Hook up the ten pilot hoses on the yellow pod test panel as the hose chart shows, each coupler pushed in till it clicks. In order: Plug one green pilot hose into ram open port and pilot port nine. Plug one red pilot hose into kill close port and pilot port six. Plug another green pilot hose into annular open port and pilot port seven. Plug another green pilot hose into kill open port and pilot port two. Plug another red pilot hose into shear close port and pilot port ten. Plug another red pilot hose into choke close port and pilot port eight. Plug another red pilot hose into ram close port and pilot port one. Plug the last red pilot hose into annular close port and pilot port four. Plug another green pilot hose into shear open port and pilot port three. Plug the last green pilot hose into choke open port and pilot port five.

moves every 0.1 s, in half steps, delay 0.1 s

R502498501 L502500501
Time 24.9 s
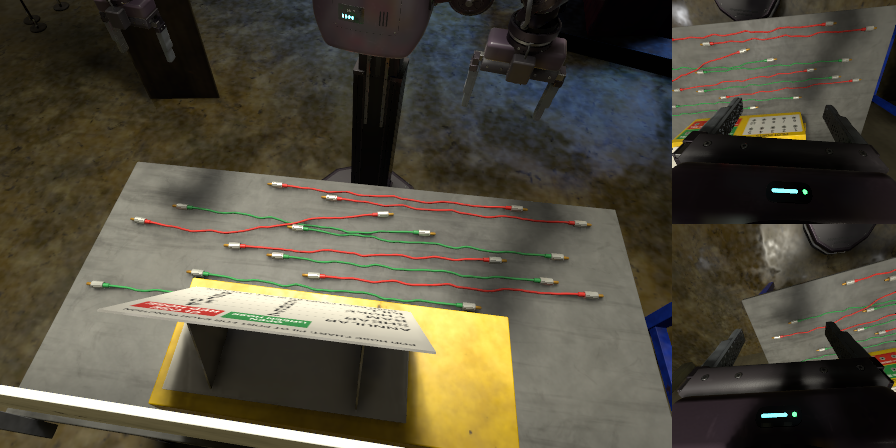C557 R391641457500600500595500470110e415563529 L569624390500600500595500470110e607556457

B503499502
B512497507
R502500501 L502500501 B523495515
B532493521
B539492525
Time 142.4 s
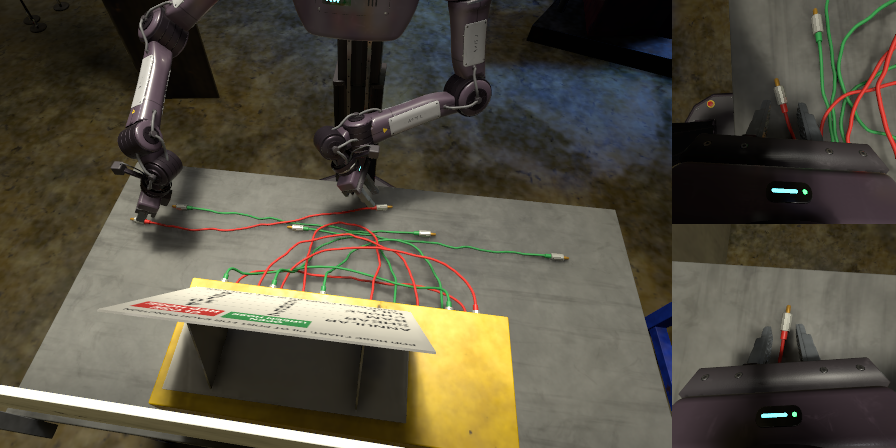C557 R365727406443582499498500600031e394644482 L523727417553584485473500404035e578670457

R488538504 L518538502
R494526506 L511528502
R500516504 L505518503
R502506501 L503508502
hold
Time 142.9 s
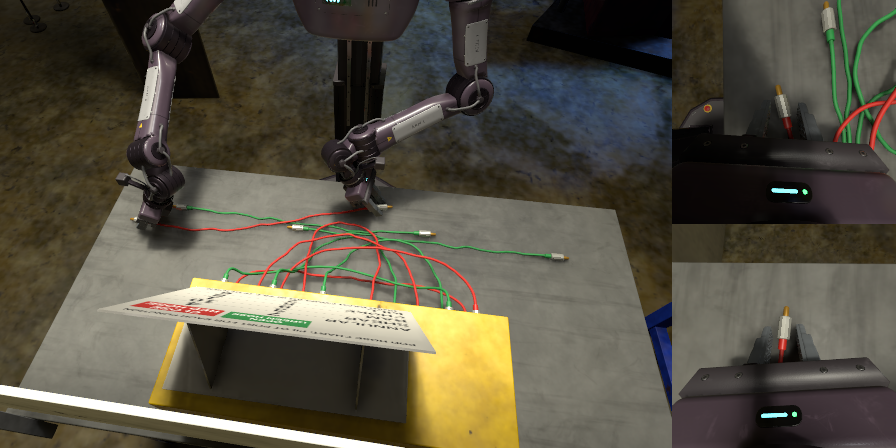C557 R362736407440580501502500600031e396645479 L527736417555582485474500403035e579670457

hold
R502504501500500500469 L503504502500500500465
hold
hold
hold
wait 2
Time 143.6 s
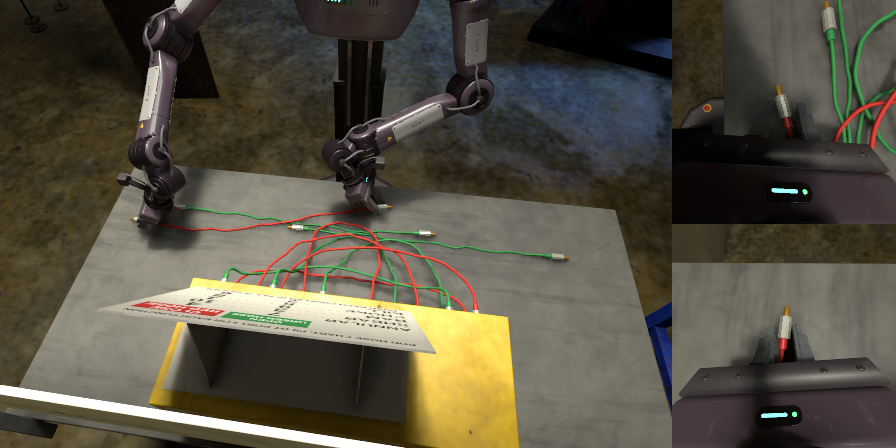C557 R362736407440580501502500600017e396645479 L527736417555583486475500403024e579670457

hold
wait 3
R502498501500500500500
hold
hold
hold
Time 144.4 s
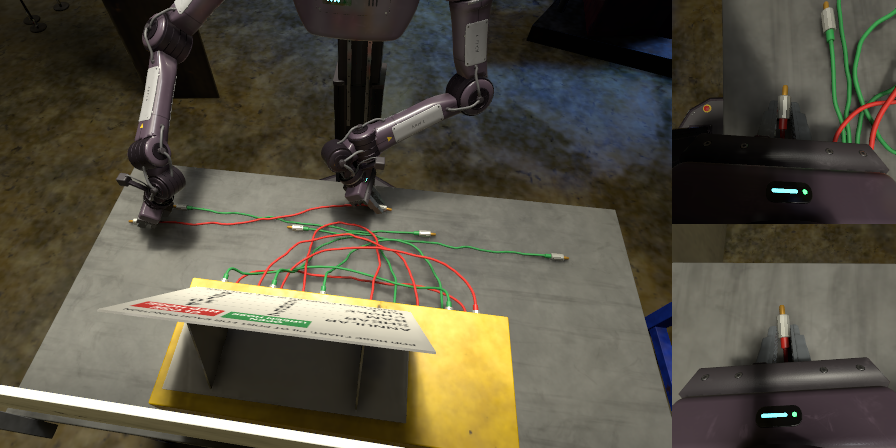C557 R362736406440580501502500600016e396645479 L527736417555582485474500403017e579670457

R502498501500500500510
R502498501500500500509
hold
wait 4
R501498503
R498498503
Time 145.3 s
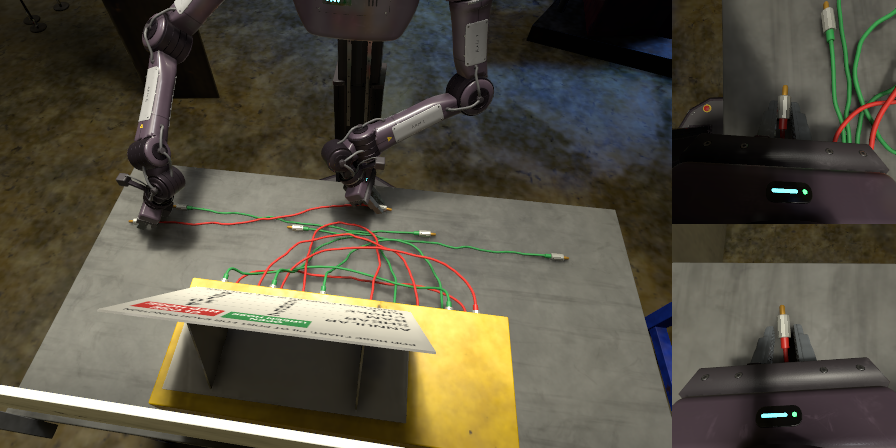C557 R362736406440580501502500600025e396645479 L527736417555582485474500403017e579670457

R495500504
R498502503500500500475
hold
R501504503
hold
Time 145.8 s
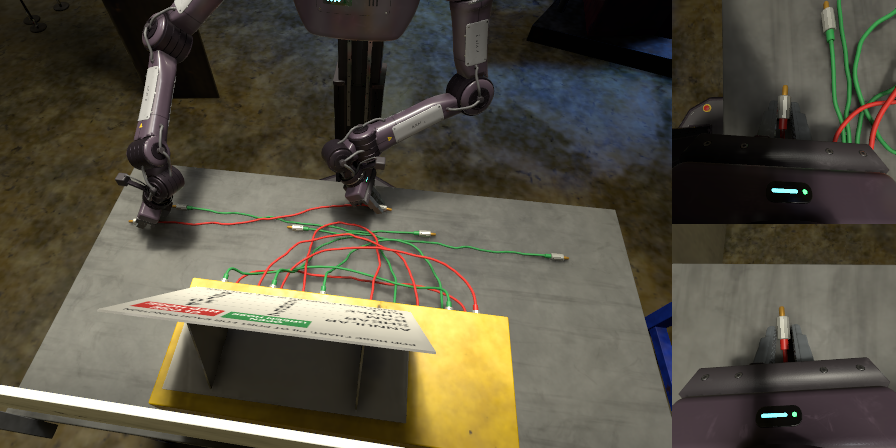C557 R361736407440580501502500600017e396645479 L527736417555582485474500403017e579670457

hold
hold
R518484509500498500500 L520486491500504500500
R540466516500494500500 L537468479500506500500
R566458519498490499500 L564460467500508500500
R588464523499488497500 L585466464500512500500
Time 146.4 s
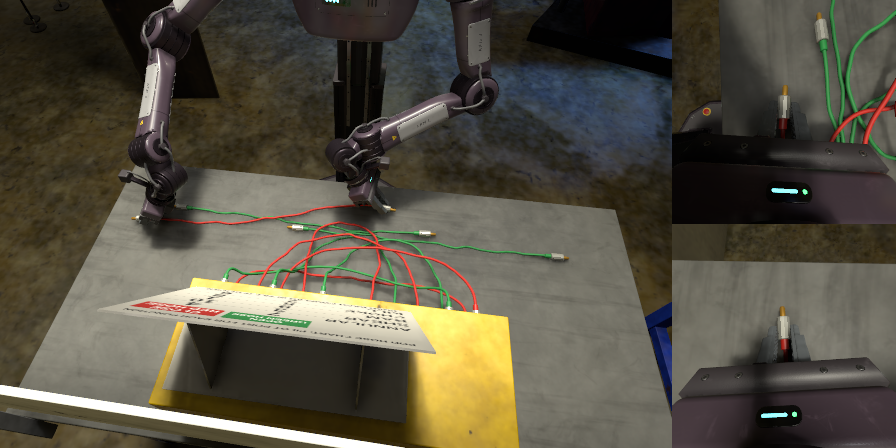C557 R365733408440580500500500600016e395645482 L530732414554582484472500404017e583669458

R594476520502488497500 L599478464500512500500
R592488516502490494500 L601490467500510500500
R590496512502492494500 L603496469498510499500
R587498513502490494500 L602498470498510499500
R590498512502490494500 L604498471500510500500
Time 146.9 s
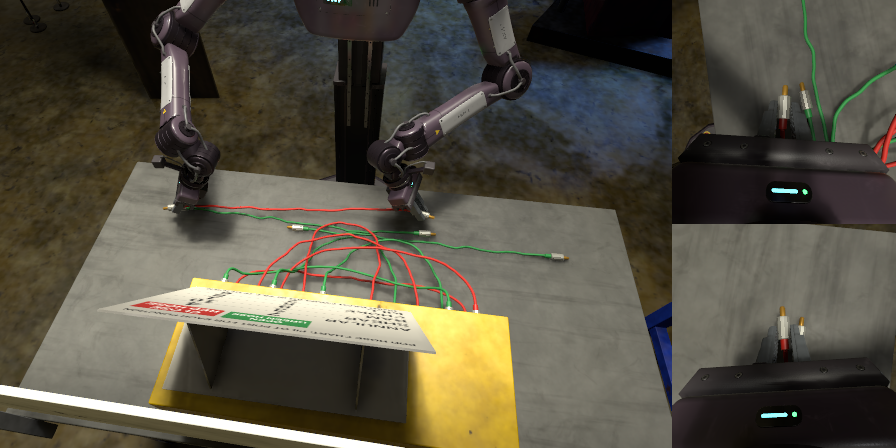C557 R392727413445583493489500599016e400652488 L559727403552582478461500408017e605661466

R595498511501490491500e552550515 L604496471500510500500
R599498509503488492500e564558526 L602496470498512499500
R603496506503484492500e565550528 L594496468499516497500
R604492500501480491500e556538512 L566492464499520497500
R604486490499476490500e545526500 L530486460498522499500
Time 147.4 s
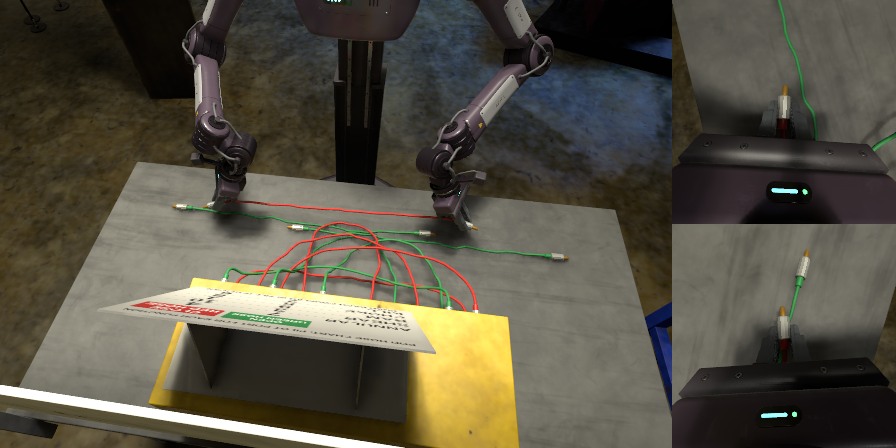C557 R417727414453587489478500597016e413663494 L583727395549583473452500412017e614656475

R594476475498472489500e528516494 L491474459500528500500
R583464463490468489500e508502484 L461460461500532500500
R568456456486466489500e483490470 L444452464500532500500
R558454454483468489500e464476463 L441450467500530500500
R551452450481470488500 L439450468500530500500
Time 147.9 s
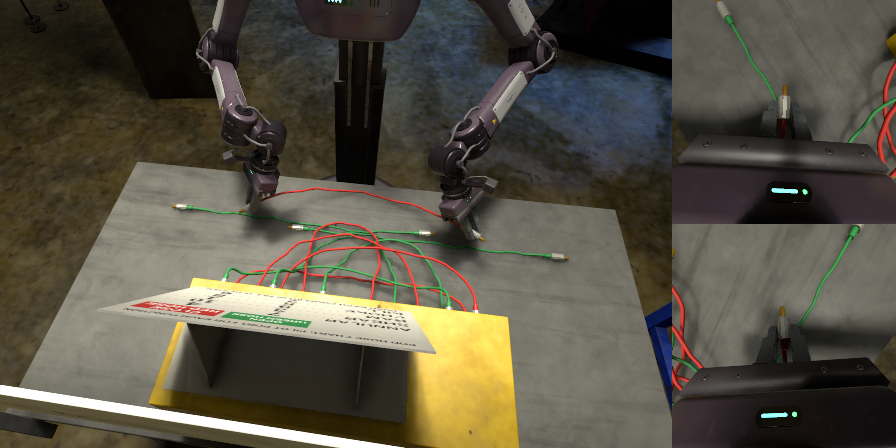C557 R441719406466590472452509587016e418666491 L580719384541582461430500428017e615655473

R544454450481470488500 L439452468499530502500
R541458450479470489500 L441456467499530502500
R541462448479472489500 L441460467500530500500
R539466447478472486500 L441464467500530500500
R538470444479472484500 L442470468500530500500
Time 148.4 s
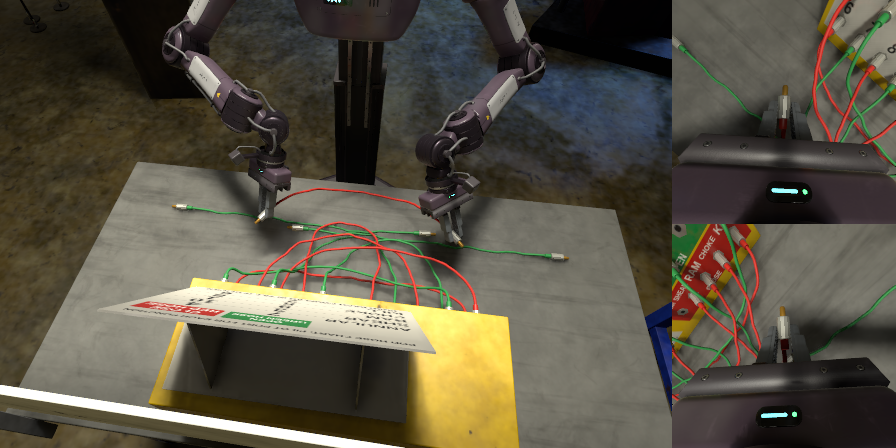C557 R455707390488584448431531565016e400650479 L562705373526583450411500454017e606661467

R539476442479472484500 L446478466499530502500
R540482440479472484500 L448484462499532502500
R543488440477472483500 L448492459500532500500e467510470
R545494436479472482500 L445496456500532500500e464508463
R550496430481472481500 L435498449499534502500e461504454
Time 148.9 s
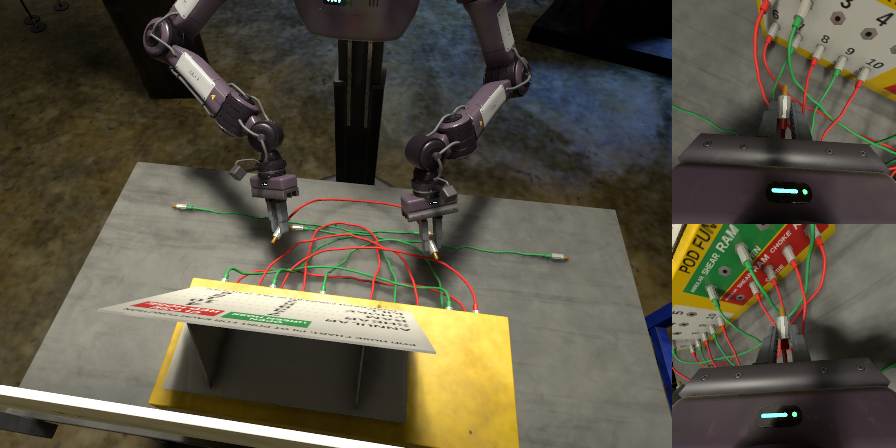C557 R465703376512574434423549541016e398645475 L548701364512583445402500479017e599663461

R553498425485470483500 L432498440499534502500e457498444
R554498416490470486500 L435500430500534500500e455490436
R550502414493472488500 L446500428500532500500e457484434
R542512434497482493500 L467500443499518502500e467486451
R535522460 L487500465499506502500
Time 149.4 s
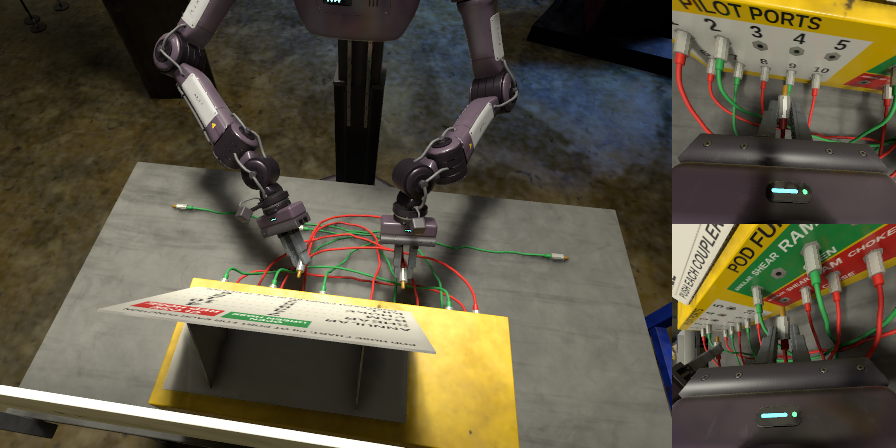C557 R479703354541562433424564513016e407648462 L531702346494583444401500511017e588662446

R528530478 L497500482
R524534485 L500500488
R520538487 L501504491
R518540487 L498504492
R515544491 L499506494
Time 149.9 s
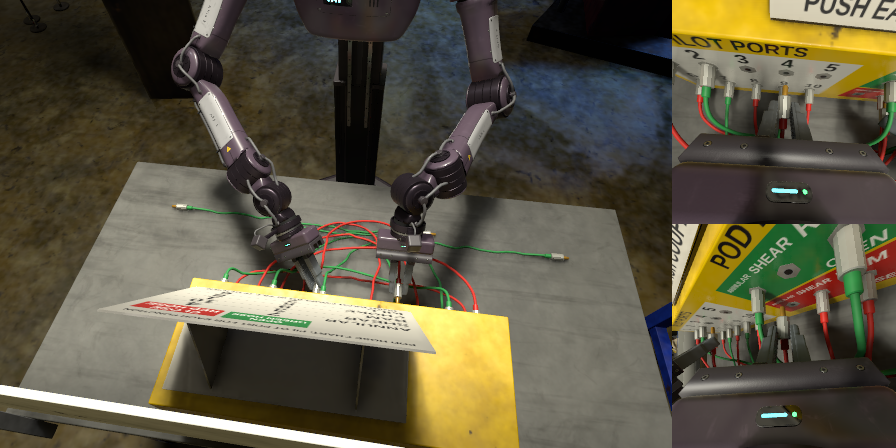C557 R487712346543562434424564510016e418651455 L529703339492582444401500514017e585660441

R515540495 L499504497
R512534500 L500502500
R509522501 L502500501
R503510502 L501500503
R501502503498500499500
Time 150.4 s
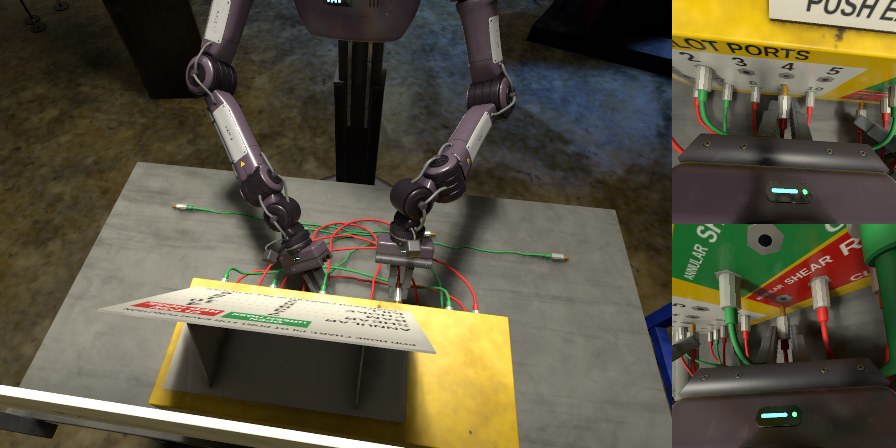C557 R491723344543562434424564511016e426653452 L529704338492582444401500514017e585660440

L499498502
hold
hold
hold
R498498503
hold
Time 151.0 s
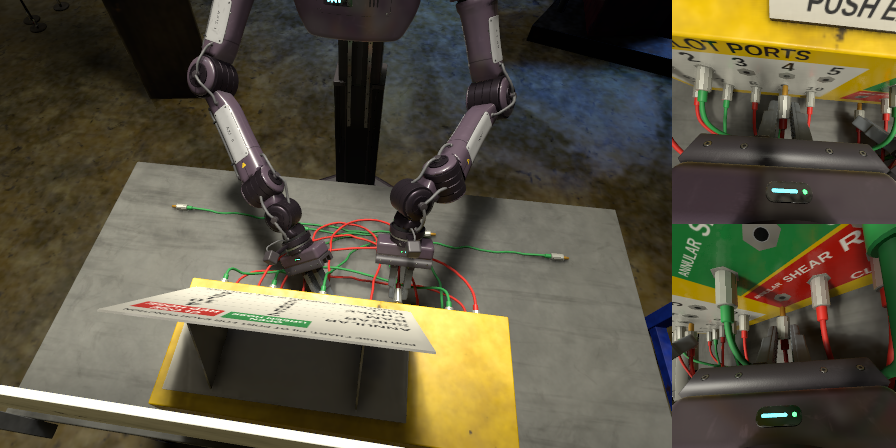C557 R491723344543561434424564510016e425653452 L529704337492582444401500514017e585660440

R498498503
hold
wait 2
R498498492 L498498492
R497498479 L496496481
R496496473 L496496476
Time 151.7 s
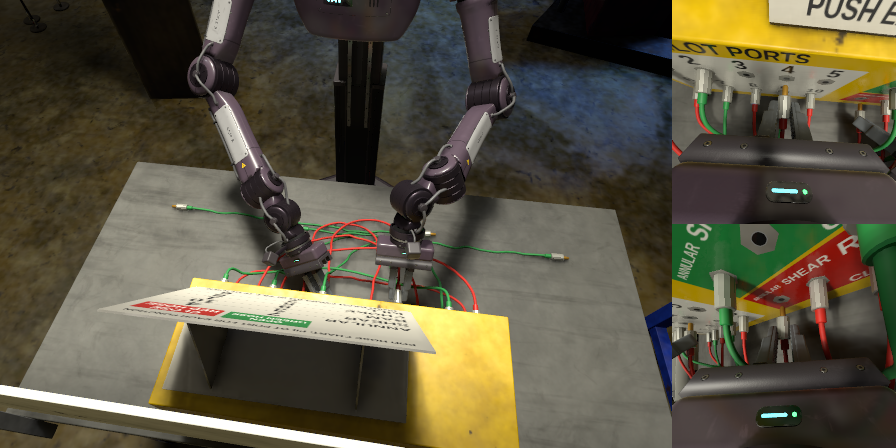C557 R490723341543561434424565510016e427653451 L528704335492582444401500513017e584659438

R495498475 L495498478
R496494476 L495496478
R495494471498502499500 L497496472497500501500
R495492466 L496494469
R495490463496502500500 L495492466
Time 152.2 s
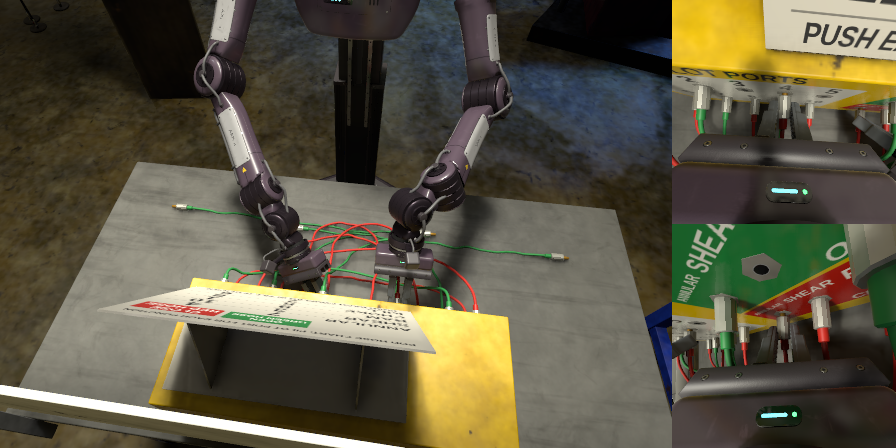C557 R490723338543562434424564511016e431651447 L528704332493583445401501514017e581657435

R495490463 L495492466
R496490473 L498492477
R497494486496500500500 L498494489
R499496497 L500498500
R500496500 L501498503496500502500
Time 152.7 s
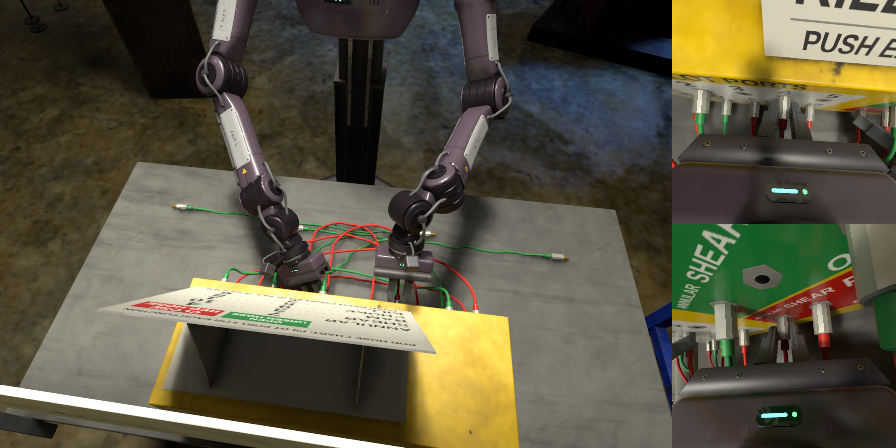C557 R489723337543562434424564511016e431651446 L528704330492583445401500514017e581656434

hold
R498496499498500499500
hold
hold
R501498503500500500500 L501498503500500500500 B500500500
hold
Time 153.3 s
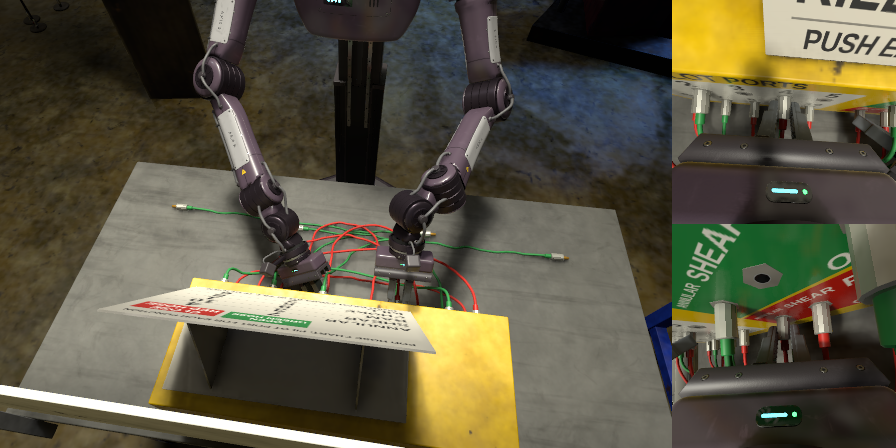C557 R489723337543562434424564511016e431651447 L528704330492583444401500514017e581657435

hold
R499498502 L499498502
R501498503 L501498503
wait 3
R501498503500500500511 L501498503500500500511
hold
hold
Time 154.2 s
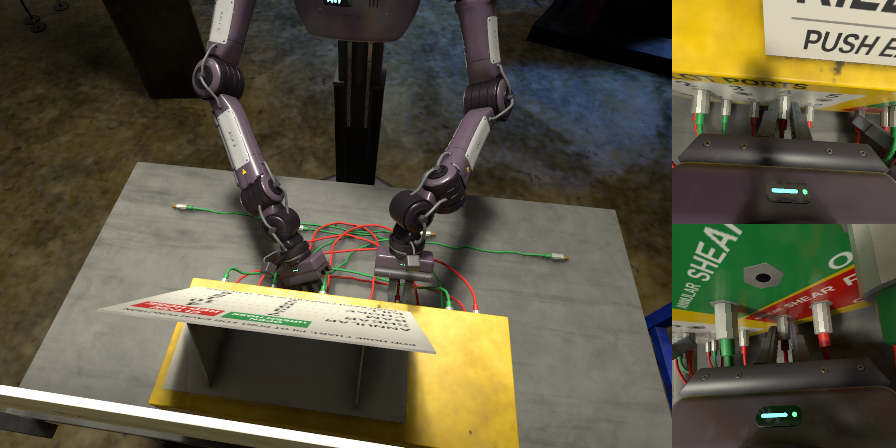C557 R489723337542563434424564512016e430651447 L528704330492583445401500514017e582657435

hold
hold
hold
R498498503
R491488511498498499500 L499484509
R479472525497498498500 L500464519498498499500
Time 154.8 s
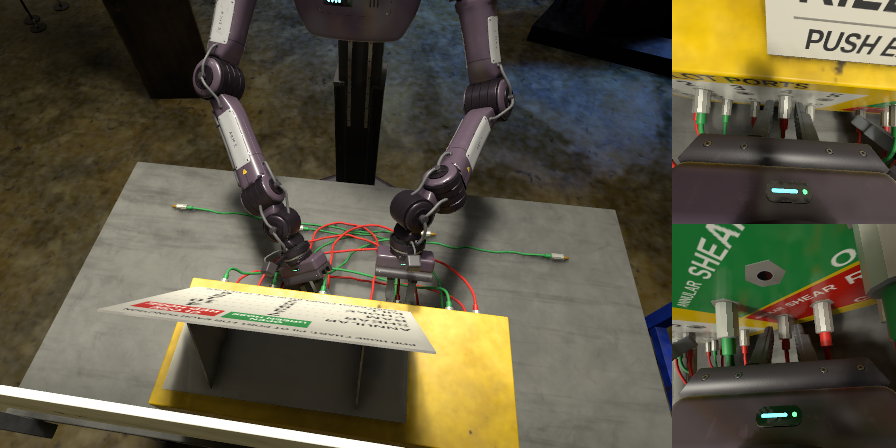C557 R490723337542562434424564512027e430651447 L528704331492583445401500514028e582657435

R470458540 L503462535497490501500
R463452555500500500504 L508472555500480500504
R461444561502506501500 L510484570500472500500
R462440563502516504500 L512492579500466500500
R462442566502522511500 L514500578503466499500
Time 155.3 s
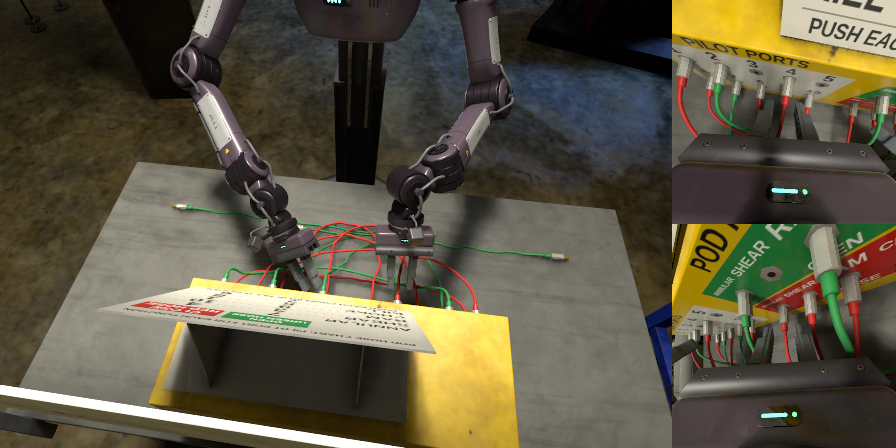C557 R481710349539562432424563514031e411650461 L530697344501582443400500497032e586662444

R457448567505524518500 L514506571503468499500
R452464564509524523500 L513514561503470499500
R449486562513524525500 L513520554503472499500
R446502558513524525500 L511524550502474501500
R444510554513522525500 L510524547502474501500
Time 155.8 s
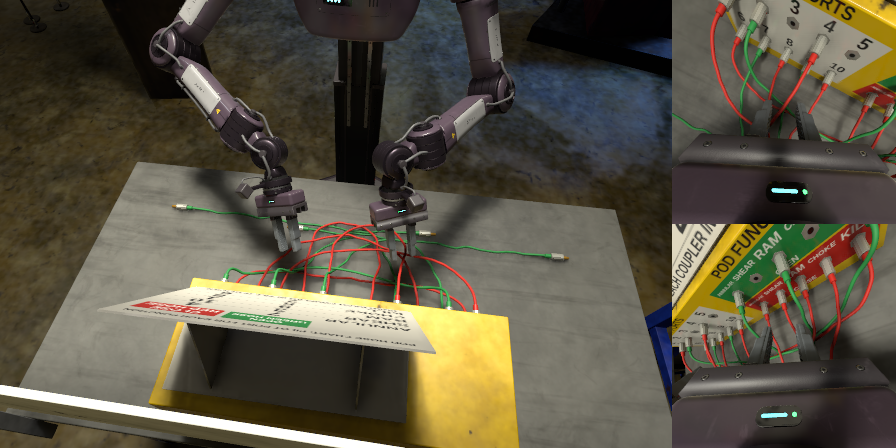C557 R468701367511572431419547536031e401646470 L533700361517584448405500469032e590664451

R443516556515522524500 L509524546503476499500
R441518555517524522500 L510526544503476499500
R437520555518524521500 L511526543502476501500
R431520556519526519500 L511524543502474501500
R427522558520528517500 L510522544502474501500
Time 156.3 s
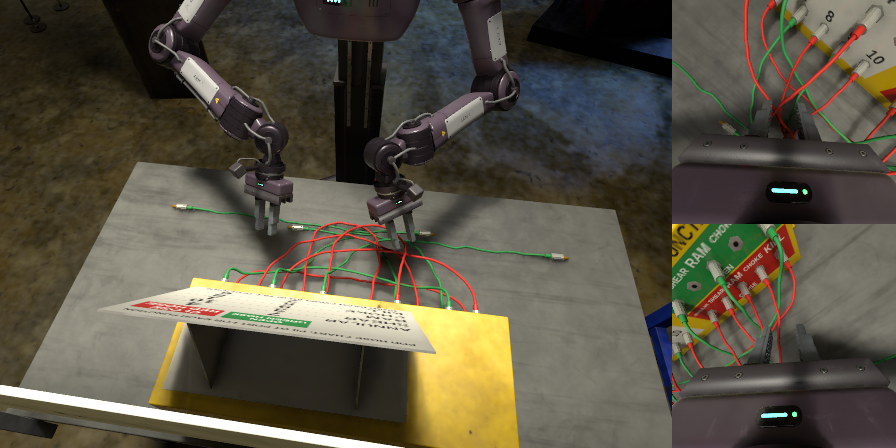C557 R453705380484580442421526556031e401648474 L536707372527584454414500450032e592664453

R425522559519528515500 L508522543502474501500
R419522560519528512500 L509522541502474501500
R414524561515530510500 L511522543503472502500
R412526563515532507500 L511520543503472502500
R414524561512532503500 L509520541502474501500
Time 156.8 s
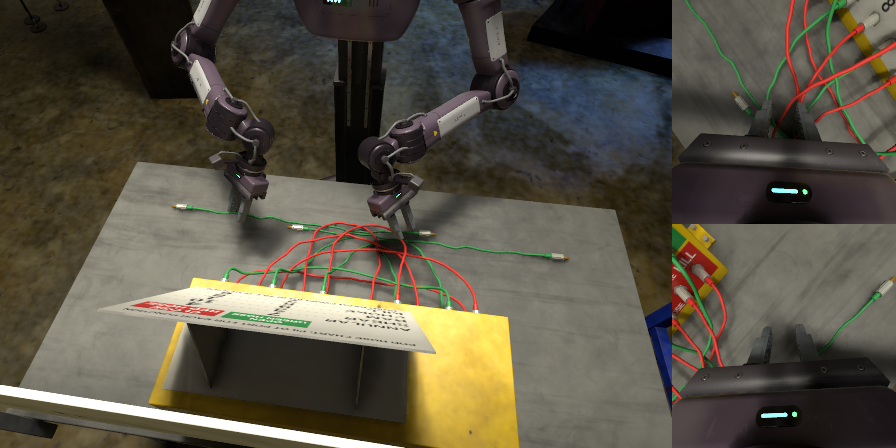C557 R431711395462585462437506578031e407658486 L538713383536586464429500429032e592665456

R412524560509532501500 L510520537502474501500
R411524557506530499500 L511518535502474501500
R413524554504530498500 L509518534501474503500
R415524555502530497500 L509518534501476503500
R427520548501526498500e486488534 L508516529501478503500
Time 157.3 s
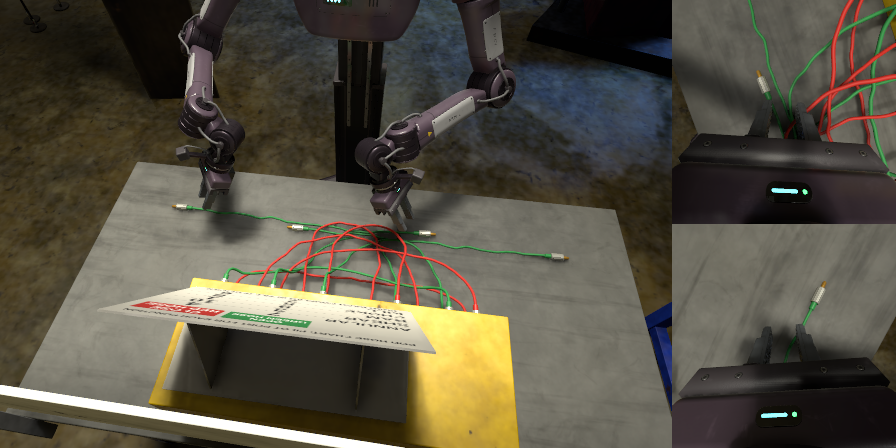C557 R405719412454587483465500594031e407659501 L541719394543587476452500413032e591667460

R444514535500520500500 L508512521502484501500e498502503
R467508522500512500500 L506506513502490501500
hold
hold
hold
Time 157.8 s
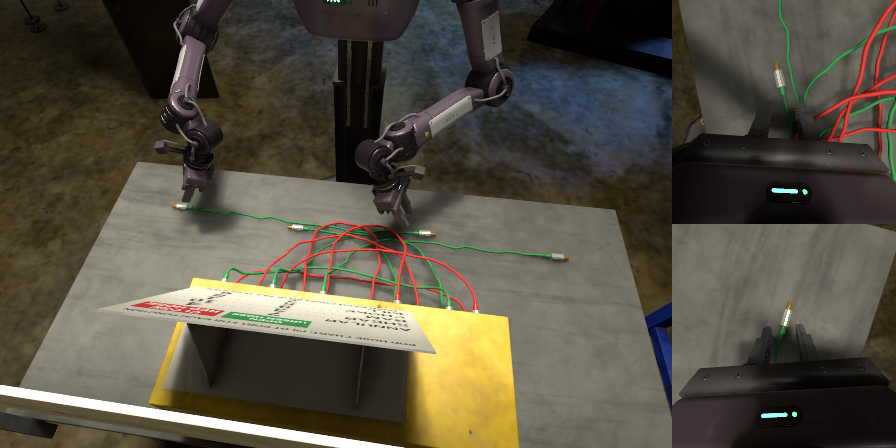C557 R394722419453588489477500597031e406657505 L542722398544588482461500408032e591667461

R502496501
hold
L504500500
L504500500
hold
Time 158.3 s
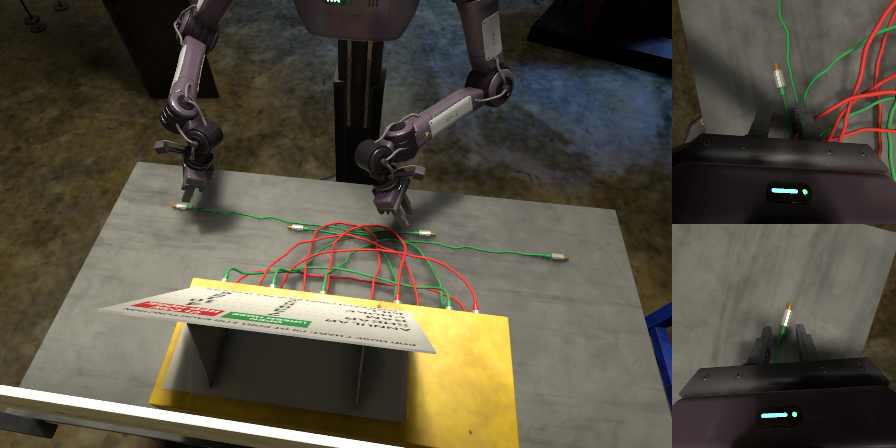C557 R394721419453588489477500597031e406658505 L542722398544588481461500408032e591667461

hold
R497504501500508504500 L527508496497490493497
R493510500498514506500 L549518491494480487500
R491516499499518509500 L554532490496480488500
R489520498498518511500 L548540492496484491500
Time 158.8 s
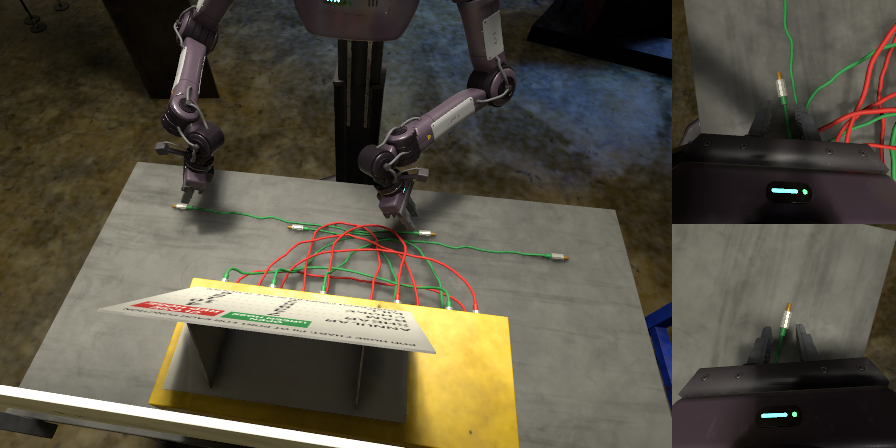C557 R393723419450586492484500599031e406658502 L549725396551584484470500405032e592666459

R488524500499516509500 L532540494
R488528500498512506500 L519532500
R492530502498506503500 L510518511500500500500
R491526504499502502500 L505508518
R493524503 L503510514
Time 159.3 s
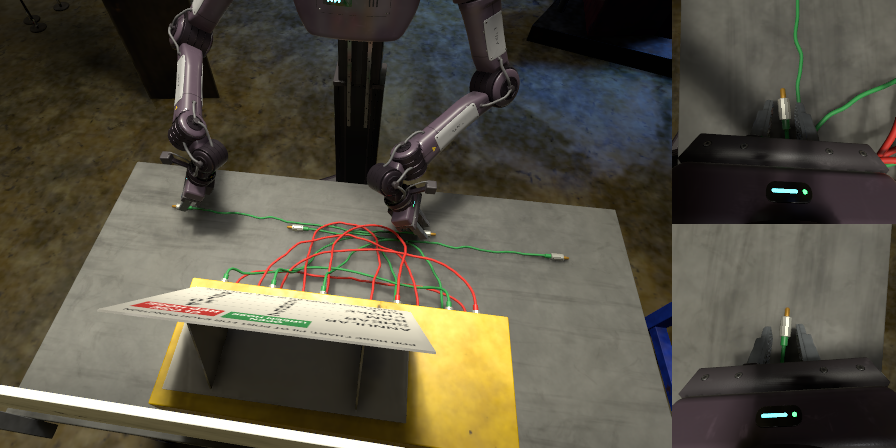C557 R390730418444583497495500600031e403655498 L555733396555582486475500403029e593666459

R496524502 L502516508
R497516501 L501514503
R499510502 L502510501
hold
hold
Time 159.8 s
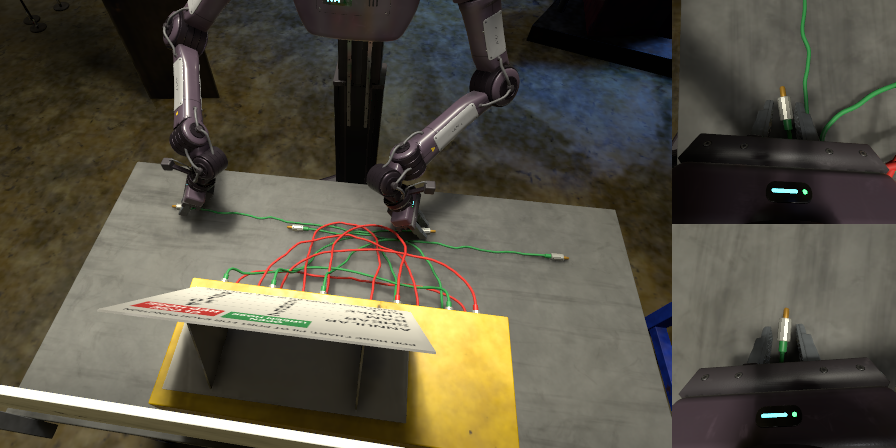C557 R388736418444583497495500600032e401654496 L555736398555582486475500403029e593666460

hold
R501504503500500500469 L502504501500500500472
hold
hold
hold
hold
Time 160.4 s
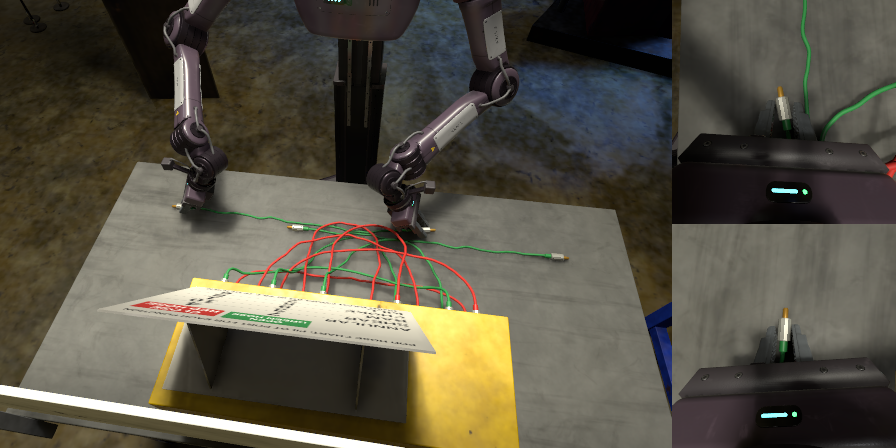C557 R388736418444583498496500600017e401654496 L555736398555582486475500403016e593666460

hold
hold
hold
R508480498500496500500 L507480500500504500500
R520454498500492500500 L514454497500508500500
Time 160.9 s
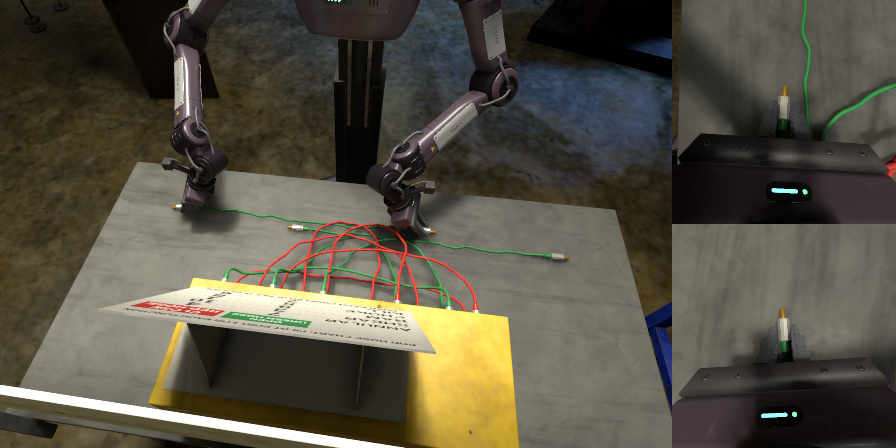C557 R389734418444583497494500600016e401654496 L555734397555582485474500403016e594666460

R539430499500488500500 L528432497500514500500
R559426500500484500500 L542428498500520500500
R578444497500478500500 L563448495500526500500
R594470494502474501500 L579474488500530500500
R603486487501472503500 L583488484500532500500
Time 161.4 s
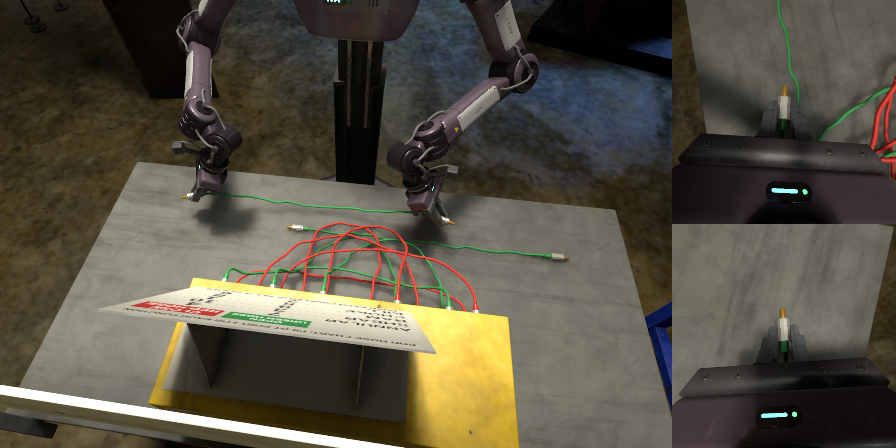C557 R403720417445583488479500598016e407659502 L566720396551582476457500410016e605661465

R604492486499472502500 L580492487500532500500
R602494489498472499500 L571492489500534500500
R599492490499470497500 L560490491498534499500
R593488488501468498500 L535486494498534499500
R585482483500468500500 L508480491500534500500
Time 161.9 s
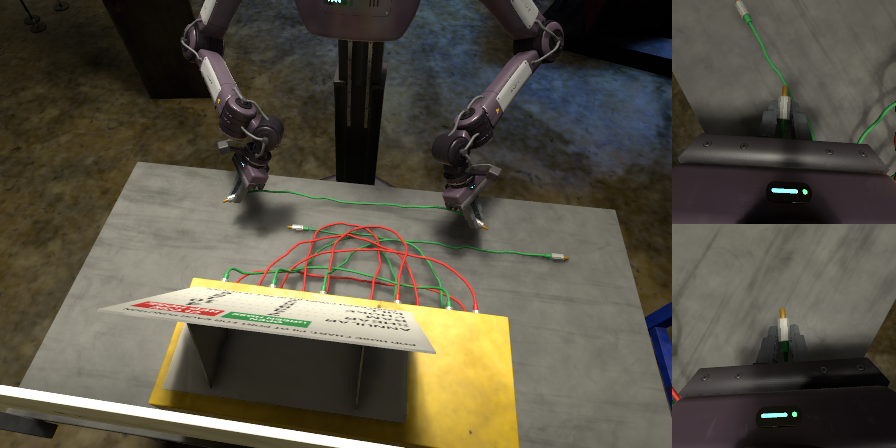C557 R434717413451583472450500587016e410662494 L586718392540582460429500430016e621650481

R573474471500466500500 L482472479500534500500e501498517
R565466458500466500500 L463466469500536500500e488514507
R559462445501466498500 L448460459500534500500
R554458435501466498500 L440456450500534500500
R550458425498464499500 L432458443499534502500
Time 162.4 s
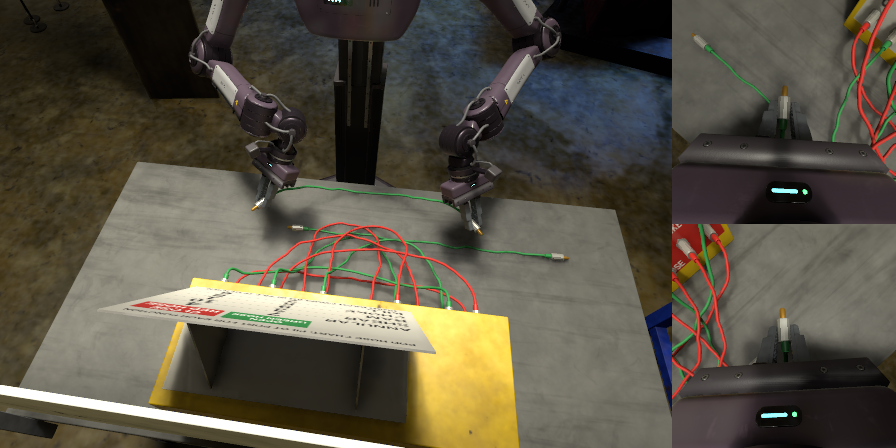C557 R452708399463583458425499566016e418665483 L576708382524583449410501457016e616654481

R549462420498464499500 L429462436499534502500
R546470413500466500500 L430468431500534500500
R549478412500466500500 L434478429500534500500
R550488414498466499500 L436488429499534502500
R554494416499468497500 L438494430499532502500e457510434
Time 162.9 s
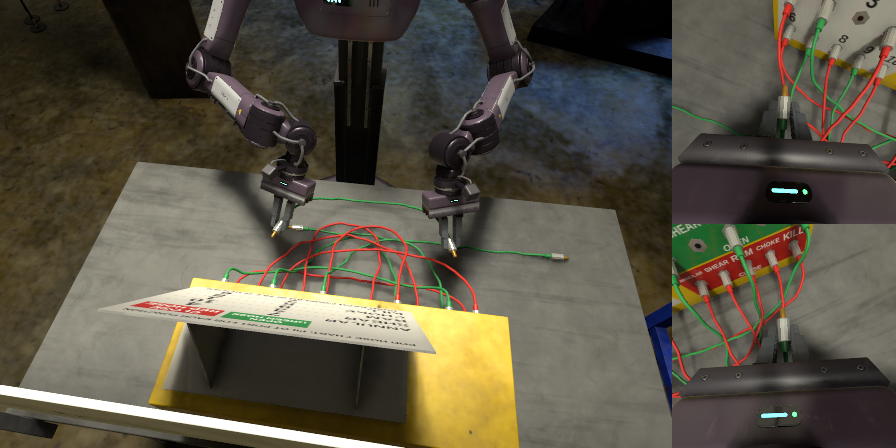C557 R464702377476583449409499541016e419659465 L559702364508583444401500485016e604663470

R552496415499470497500 L441498429500530500500e456502432
R549498412499472497500 L445498427500526500500e459494426
R534500410498476499500 L454500420499522502500e464486422
R518504412498482499500 L466504419499518502500e466480426
R505510437498490499500 L481510440e475482446
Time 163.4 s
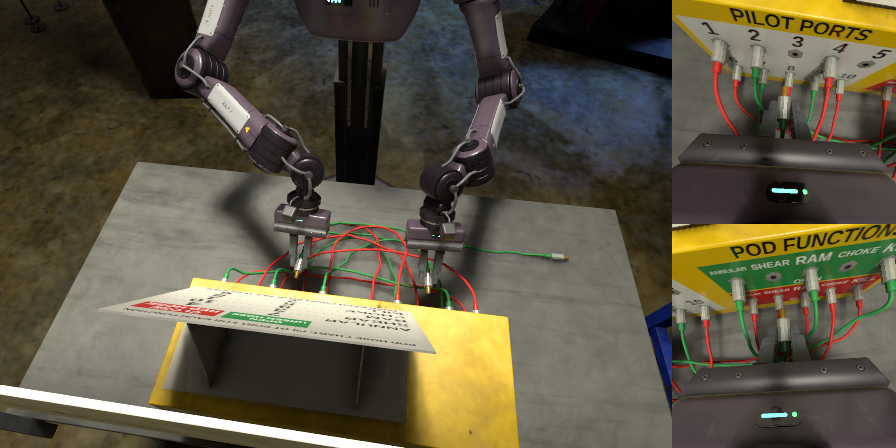C557 R477702350491583445401499515016e424643443 L543702340493583444401500512016e591662447

R499514468 L494514468498502499500e488488471
R495508492 L499508490
hold
R498498503
hold
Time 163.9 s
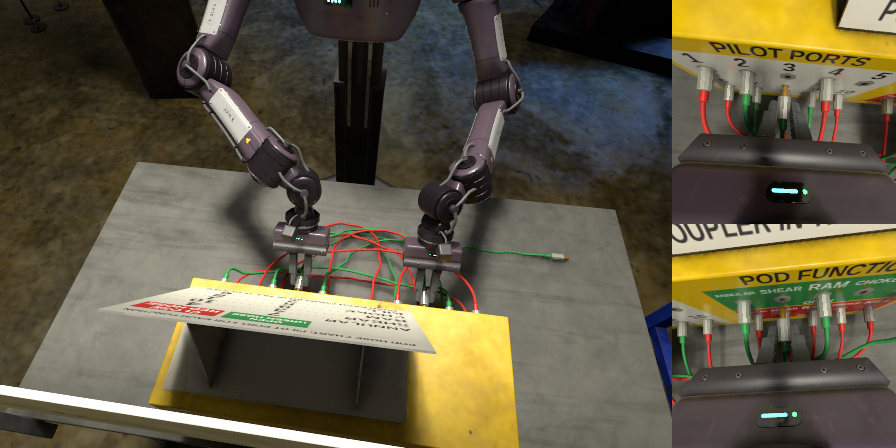C557 R477704345492582444401500514016e426642441 L543704336493582444401500513016e590660444

hold
hold
L498498503
R498498503 L496496502
hold
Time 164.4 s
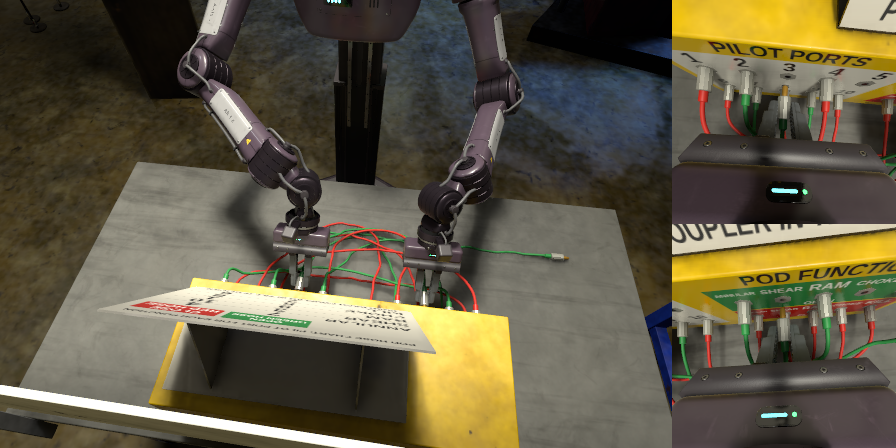C557 R477704345492582444401500514016e426642441 L542705336493582444401500513016e590660444

hold
hold
R496498491 L498498492
R496498481 L496498481500502500500
R495498478 L493498477
R495498478 L495496478
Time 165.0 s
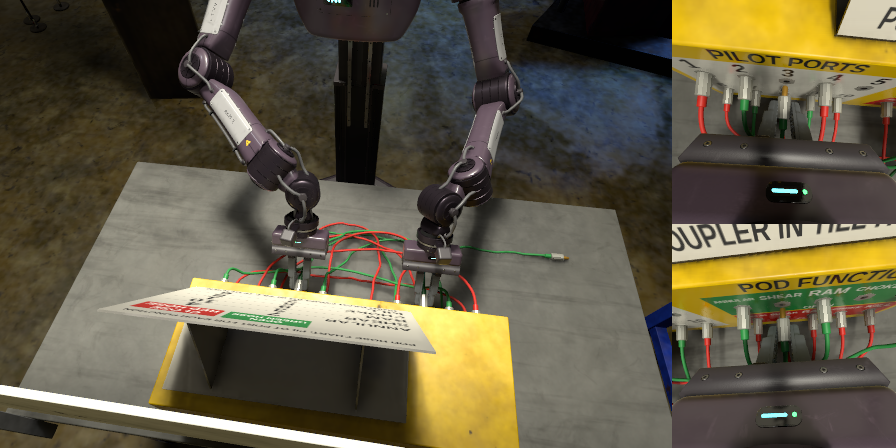C557 R476704342492582444401500514016e427641440 L542704333492582444401500514016e588659441

R495496475 L496496476
R494494468 L495494471
R494494468496500500500 L496492469496498502500
R495492463 L495490466493498503500
L496490469
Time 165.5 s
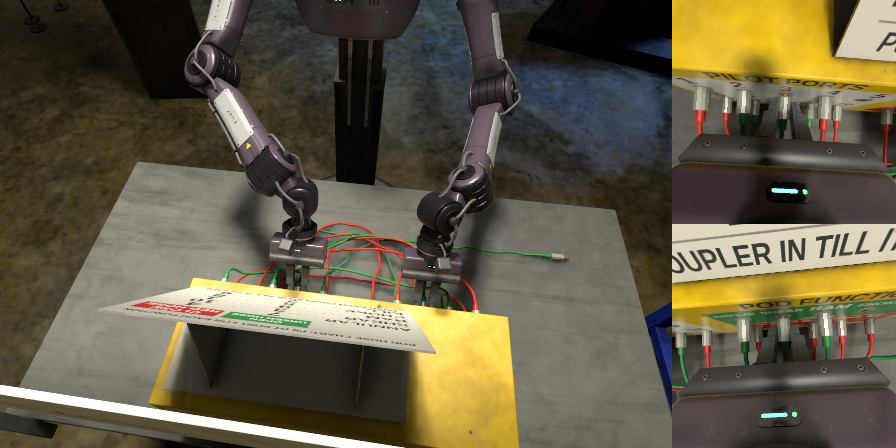C557 R475704338492583445401499513016e432639437 L541704329492583445401500514017e585657436

hold
R497496486 L498494489
R499498497496502500500 L500498500496500502500
R500500500 L499498502
hold
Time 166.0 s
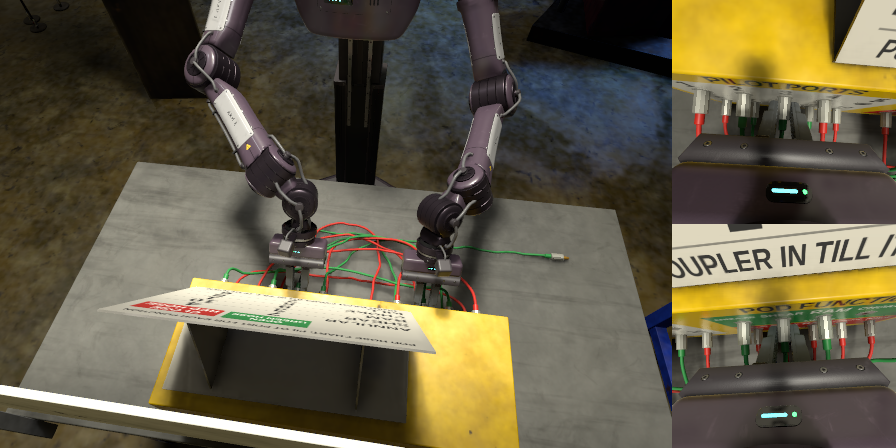C557 R475704338492583445401499514016e431639437 L541704328492583445401500514017e585657436

hold
R499498502500500500500 L499498502500500500500 B500500500
hold
hold
hold
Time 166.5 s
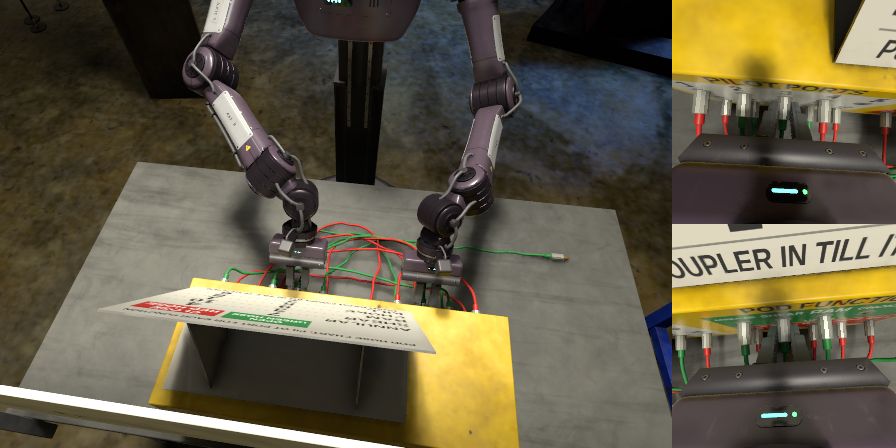C557 R475704338492583445401499514016e431639437 L541704328492583445401500514017e586657437

R499498502500500500500 L499498502500500500500
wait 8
R498498503500500500511 L499498502500500500511
hold
hold
hold
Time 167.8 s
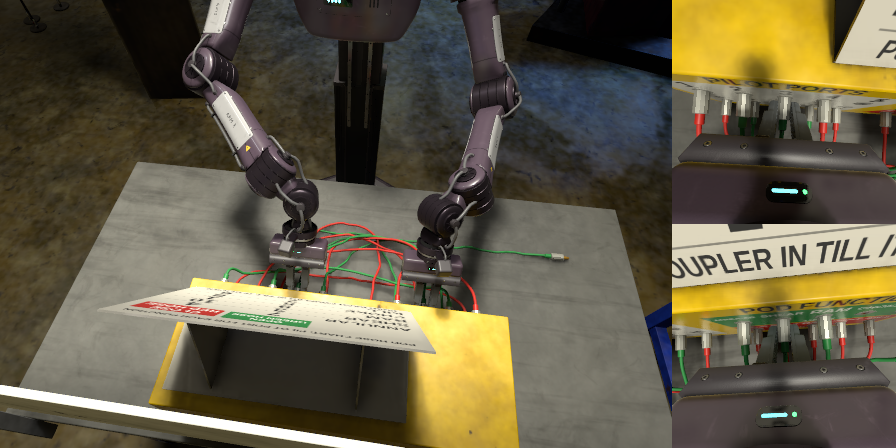C557 R475704338491583445401499514026e430639437 L541704328492583445401500514020e586657437

hold
L500498504
R502488508498500499500 L501488510497500501500
R503468518497500498500 L502468520
R503460535498506499500 L512460536497494501500
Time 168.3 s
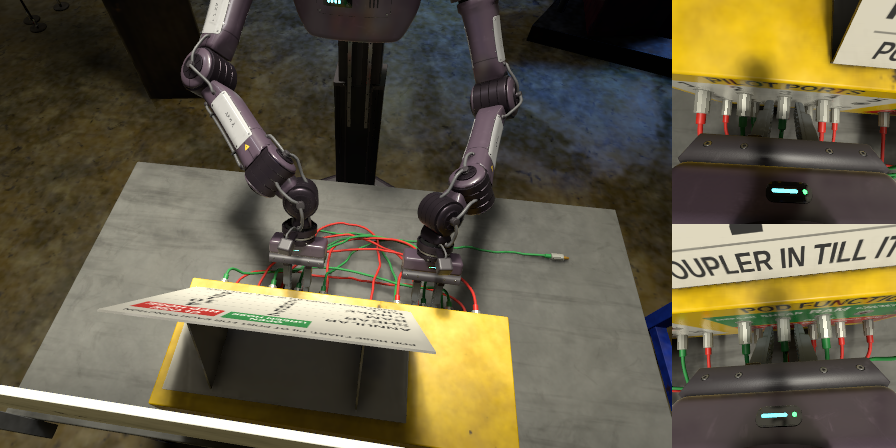C557 R476701339492583444401500514027e428639438 L541701330492583445401500514028e587658438

R505472555500520500500 L530468553498480499500
R506484554500524500500e511532519 L536484551500476500500
R505492529e517538522 L521492527500486500500
R502500508500504500500e518536521
Re518532521
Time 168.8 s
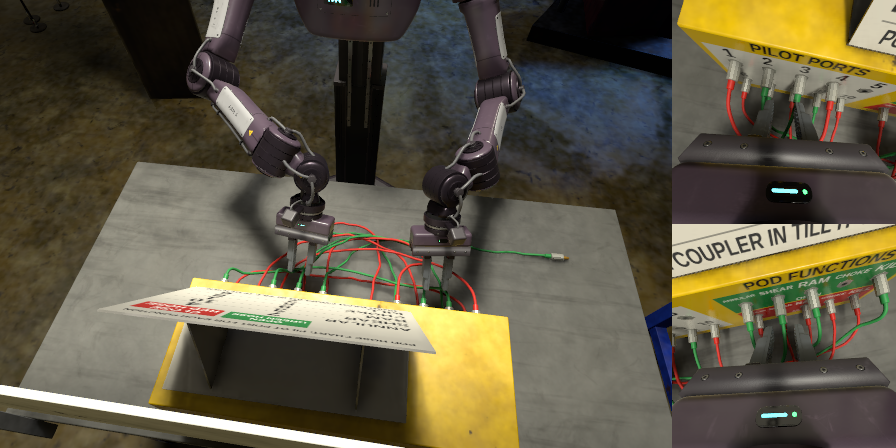C557 R477697349485583446404500526027e430648444 L547697339499582443400500501028e591661445

Re517530522 L497500501
R500496519500506500504e514530526 L513498518500494500504
R505496555500520500500e513534532 L544496550502480501500
R510500577500532500500 L570502569502468501500
R510510577500534500500 L580516568503464499500
